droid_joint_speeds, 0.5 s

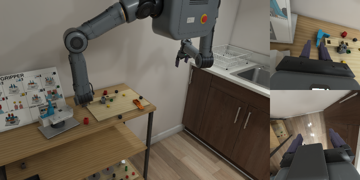R joints -14 -4 24 113 19 -80 -43, 350 -446 164, 24 -21 -95, -3 -98 21, 94. L joints 30 66 -122 79 55 -5 -89, 325 466 81, 79 -19 -58, -14 -98 14, 30. Torso joints 776. Base. Camera -788 855 775, 72 -52 -47, -57 -82 4

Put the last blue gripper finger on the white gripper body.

[0.00, 0.00, 0.00, 0.00, 0.00, 0.00, 0.00, 0.00, -0.17, -0.27, 0.03, -0.36, 0.23, 0.00, -0.19, 0.68, 0.000, 0.000, 0.000, 0.000]
